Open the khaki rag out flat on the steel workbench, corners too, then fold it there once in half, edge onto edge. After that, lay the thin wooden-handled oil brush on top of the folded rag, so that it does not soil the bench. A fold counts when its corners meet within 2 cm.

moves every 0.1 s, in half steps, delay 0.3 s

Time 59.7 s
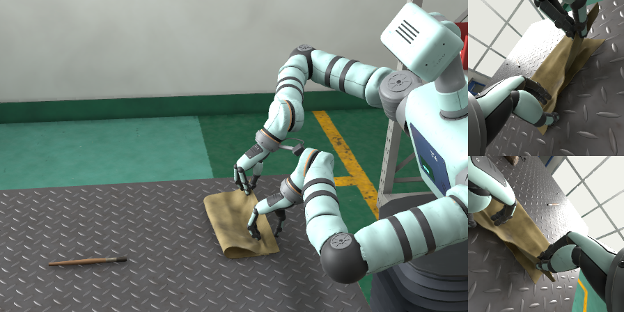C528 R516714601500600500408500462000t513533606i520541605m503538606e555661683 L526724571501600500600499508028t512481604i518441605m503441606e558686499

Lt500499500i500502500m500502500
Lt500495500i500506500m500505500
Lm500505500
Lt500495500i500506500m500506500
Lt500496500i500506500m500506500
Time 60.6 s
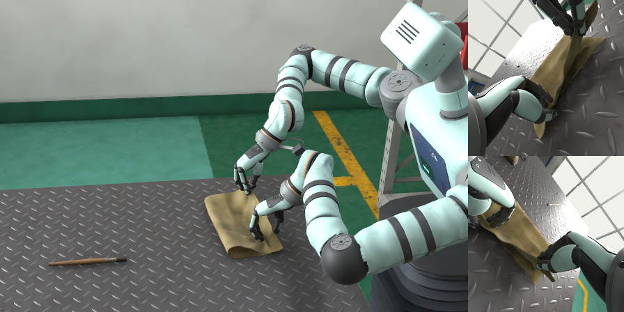C528 R516714601500600500408500462000t513533606i520541605m503538606e555661683 L526725571500600500600500508011t513474605i518450606m503450606e559687499

Lt500495500i500507499m500506500
Lt500495500i500507498m500506500
Lt500494499m500505499
Lt500493500m500504499
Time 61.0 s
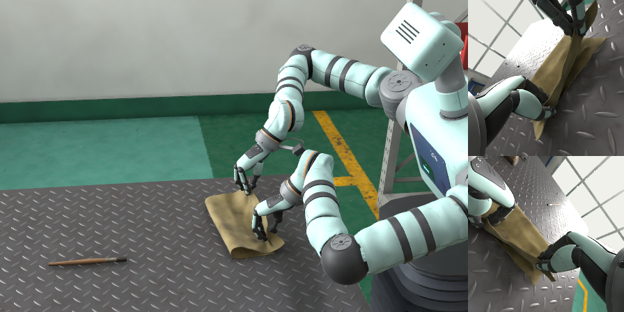C528 R516714601500600500408500462000t513533606i520541605m503538606e555661683 L526725571500600500600500508001t513469605i518456606m503456606e559687499

Lt500494498m500503498
Lt501489496i499507497m501506497
Lt501484493i498511495m501507496
Lt501483494
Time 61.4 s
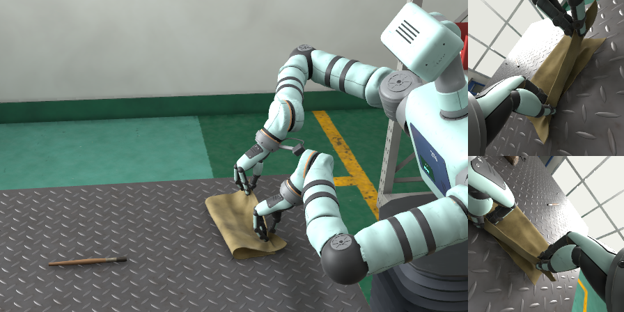C528 R516714601500600500408500462000t513533606i520541605m503538606e555661683 L526725571500600500600500508000t513468606i518458605m503459607e558687499

L503492496i499511495
L501486496
L497478495
L495470495
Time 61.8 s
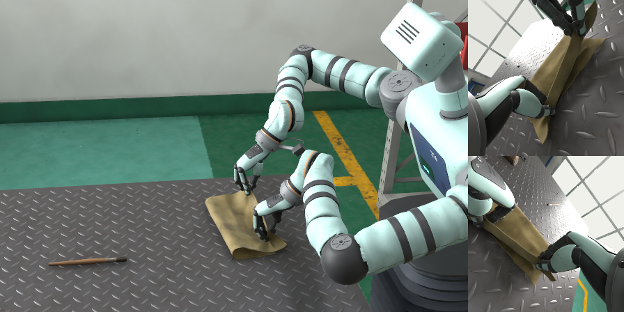C528 R516714601500600500408500462000t513533606i520541605m503538606e555661683 L526725571501600500600499508000t511469605i514459605m503460606e558687499

L495464493
L495462493
L495466493
L497472495
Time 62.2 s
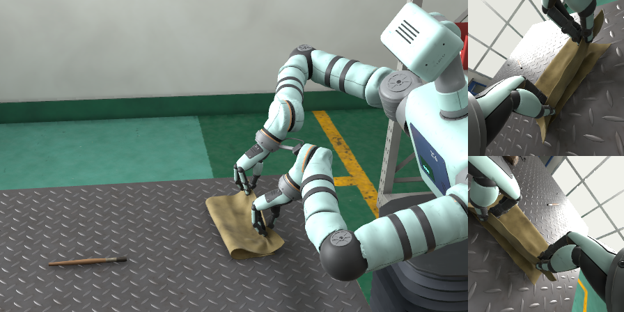C528 R516714601500600500408500462000t513533606i520541605m503538606e555661683 L525719570501600500600499508000t511468605i514459605m503460606e557683498

L498482498
L500492498
hold
hold
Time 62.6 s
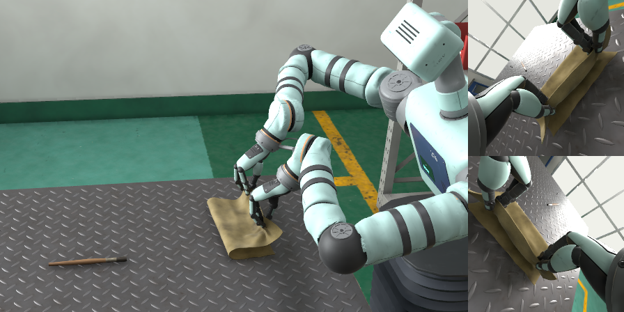C528 R516714601500600500408500462000t513533606i520541605m503538606e555661683 L524714570500600500600500508000t511468605i514459605m503460606e557680498

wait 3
R492492497499500504500 L495490495499500506500
R483486493499500510500 L483484491496502512500
R473480490496498516500 L473480490496502516500
R463476489495496519500 L466478487495504519500
R461474488494496525500 L464476485492504525500
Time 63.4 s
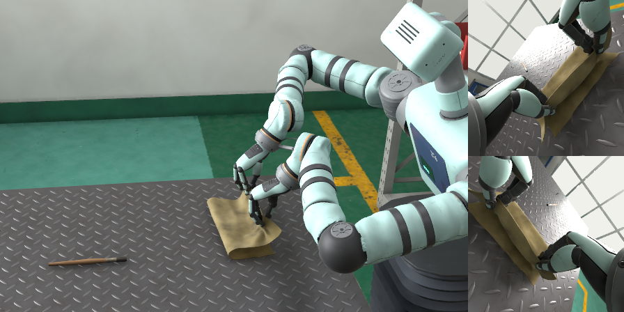C528 R515713601499600500408499462000t513533606i520541605m503538606e555661683 L523713569499600500600501508000t511468605i514459605m503460606e557679497

R467478489492496529500 L468476485492504529500
R483486493491498531500 L481484491491504533500
R498494498491500533500 L499494496491502533500
R512504504491500533500 L514504500491500533500
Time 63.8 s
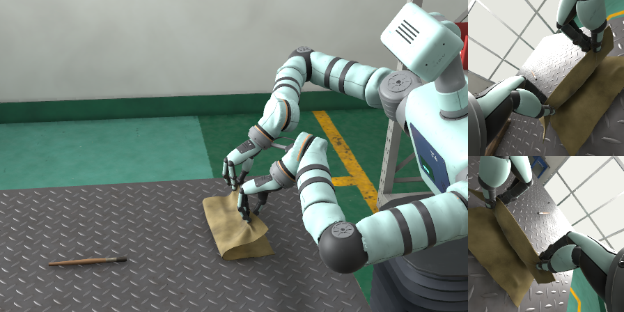C528 R506709599484599496410484460000t513533606i520541605m503538606e554662682 L515709567484599496599516505000t511468605i514459605m503460606e557678496

R523510505491500533500e520534517 L524510503491500533500
R527514506493500533500 L527514506491500533500
R527520506493500531500 L529518506491500531500
R529530506492500527500 L529528506492500527500
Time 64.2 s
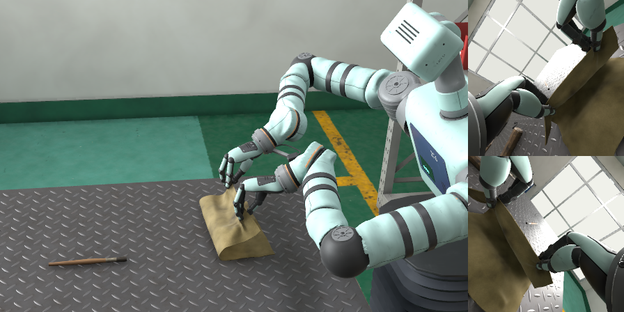C528 R504708598462592489417461461000t513533606i520541605m503538606e557668685 L512708566461591489592540502000t511469605i514459605m503460606e557681496

R531536507493500523500 L529536506493500521500
R527534506495500519500 L526534504495500518500e510526512
R521530505498500514500 L522530503498500514500e507518509
R516524504499500510500 L516522502497500510500
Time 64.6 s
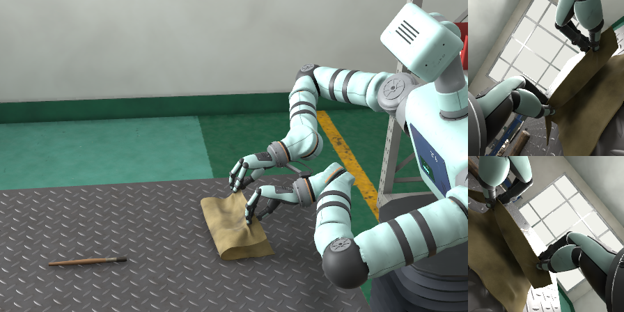C528 R509712599442580484428441464000t513533606i520541605m503538606e562677688 L517712567441579484580560498000t511469605i514459605m503460606e560690499

R512518502497500508500 L512516500497500506500
L508506499499500504500
hold
hold
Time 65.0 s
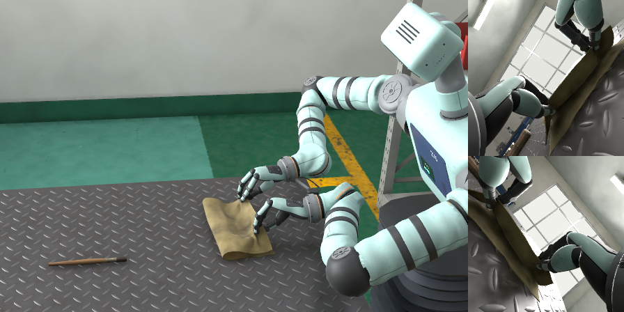C528 R513719601433572482435432465000t513533606i520541605m503538606e567686689 L521719568433571482573568496000t511469605i514459605m503460606e562696501

R502498500
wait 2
Rt501515495i497492497m501497498 L502498498t503484494i502510496m501505497
Rt500505498i498501500m500506500 Lt502494497i503502499m500496499
Rt500492499i499512501m500513501 Lt501506499i502486502m500487500
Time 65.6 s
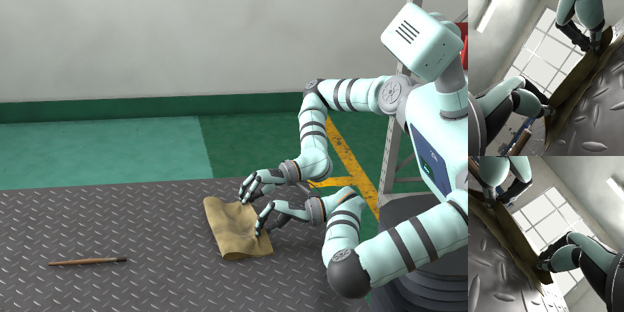C528 R514720601432571481436431466000t513533606i520541605m503538606e568687689 L522720568431570481572569496000t511469605i515459605m503460606e562697502

Rt500487499i500515501m500516500 L502496498t500512499i501484500m500484500
Rt501486499i499517499m500513499 Lt500513500i500483500m500488500
Rt500491500i499510499m500510499 Lt500508500i500492499m500492500
Rt500497500i500504499
Rm500503500
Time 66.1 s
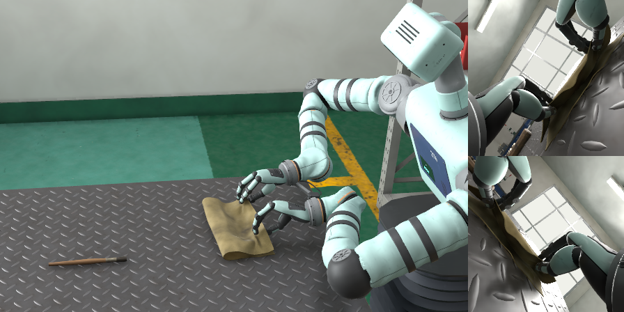C528 R514720601432571481436431466009t513528605i518549606m503549606e568687689 L522720568431570481572569496010t513472604i517449606m503450606e562697502

hold
hold
R504490499 L504492499
R510480499 L510482499
R514470500502500500500 L512468500
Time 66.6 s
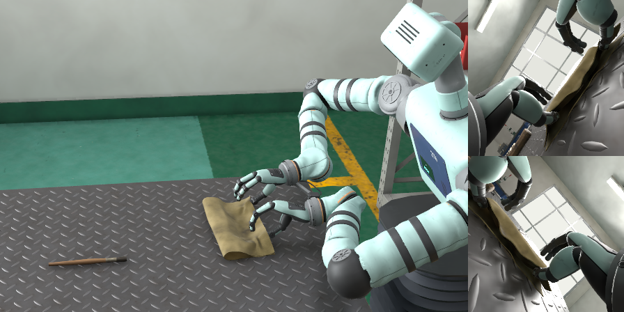C528 R514720601432571481436431466026t513520605i518559605m503559605e568687689 L522720568431570481572569496026t513480604i518441605m503442606e562697502

R510460499504498503500e493472505 L508456501500500498500
R502454498506494503500 L496448497501500496500
R494454497516488502500 L484444496503500494500e485464494
R483456491522484503500 L475438490503500490500e480452487
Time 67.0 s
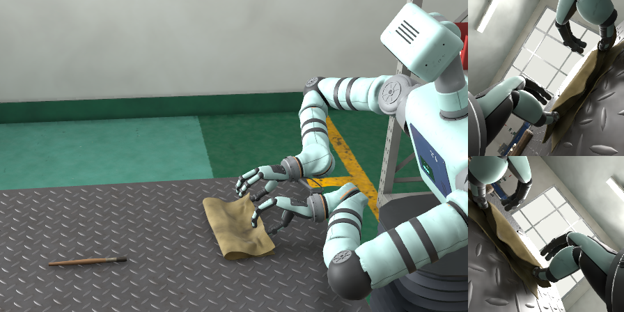C528 R516716601432571482437431465026t513520605i518559605m503559605e567683690 L524716568432571481572569496026t513480604i518441605m503442606e563697501

R472454482523480505500 L469426477504502488500e481442475
R466456473523480505500 L471424463504502488500e486438460
R462464466523482505500 L477430452504500486500e495440453
R463474462523482505500 L483438449504500484500e501446450
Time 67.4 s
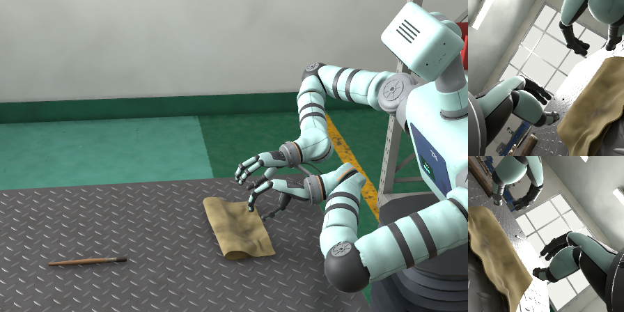C528 R513707600432572484443434451026t513520605i518559605m503559605e564672690 L519703567436575483577564497026t513480604i518441605m503442606e559688498

R467480461524480503500 L487446450505502481500
R469482461526480504500 L489452450505502477500
R468482459525478506500 L490450446506500475500
R464486456525478506500 L491448440506500475500
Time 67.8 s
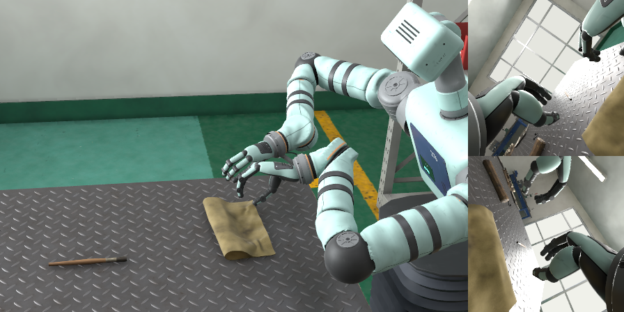C528 R505701594431571487452442434026t513520605i518559605m503559605e559667687 L515691558444581486583556498026t513480604i518441605m503442606e559679490

R461486452527478506500 L491446436505502477500
R461486450527478506500 L492446432505502477500
R459486448525480506500 L492444430505502477500
R459488448525480506500e463456434 L492444430505502477500
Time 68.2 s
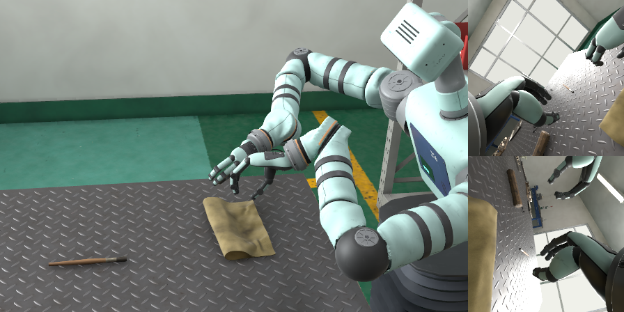C528 R496698583431571490468457415026t513520605i518559605m503559605e550660676 L512679545462592490593538499026t513480604i518441605m503442606e563667476

R461488450524480503500 L492448432505500479500
R464486454522482503500 L493452438505500479500
R470488459519484505500 L494456447505502481500
R473490464518486505500 L495460453504502484500
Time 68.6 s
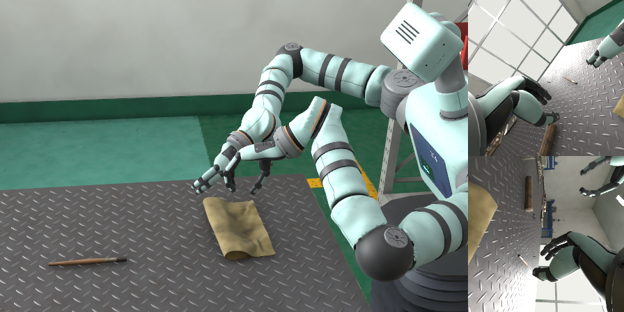C528 R487696573429570493482473405026t513520605i518559605m503559605e544653667 L510669531478597494597522499026t513480604i518441605m503442606e568660469

R476490468516488504500 L496464457504500486500
R482492473514490502500 L497470463502500488500
R485494480512492502500 L498476471501500490500
R488492486508494503500 L499482482501500494500
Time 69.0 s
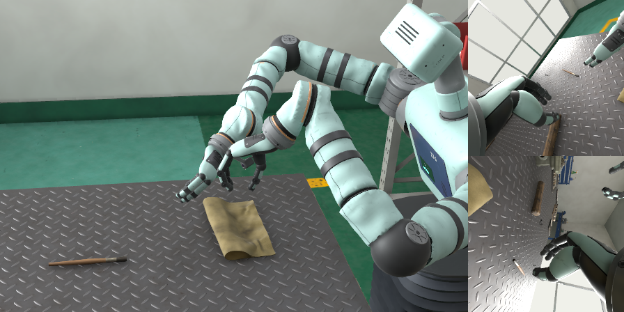C528 R479694564428569495495488401026t513520605i518559605m503559605e539643653 L509660519492600498600508498026t513480604i518441605m503442606e572654465

L501490492
R502496500
hold
hold
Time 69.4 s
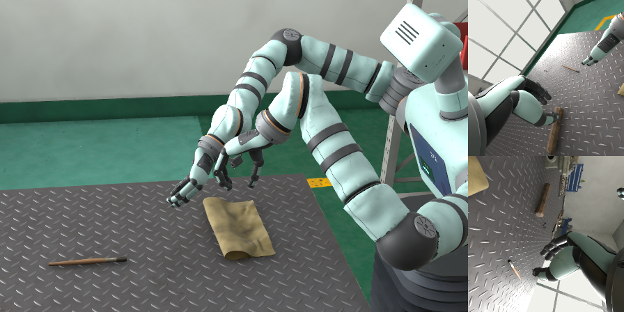C528 R475693559427568496502496400026t513520605i518559605m503559605e539637644 L508656512500600500600500498026t513480604i518441605m503442606e573650464

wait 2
R506498503 L501498504
hold
R504498503
hold
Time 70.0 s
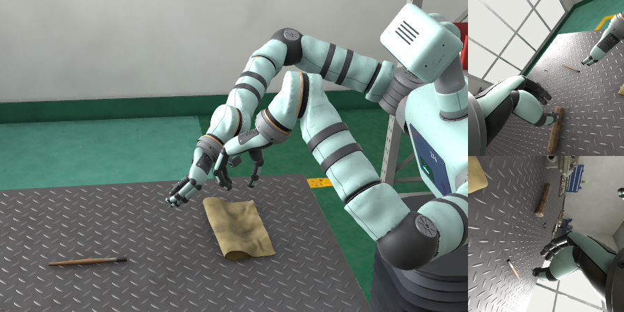C528 R474693559426568496502496400026t513520605i518559605m503559605e539637644 L508655512500600500600500498026t513480604i518441605m503442606e573650464

hold
R509500507499504496500i500499500m500499500
R516504514497510492500
R523506522494516489500
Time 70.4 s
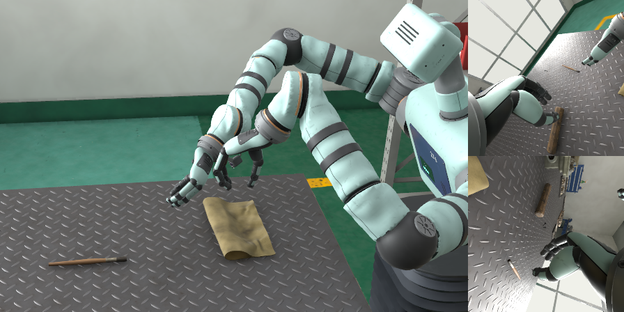C528 R475693559426568496502496400026t513520605i518559605m503559605e539637644 L508655512500600500600500498026t513480604i518441605m503442606e573650464

R529506524492518489500
R532510529492522487500
R536510533490526482500
R539512536489526480500
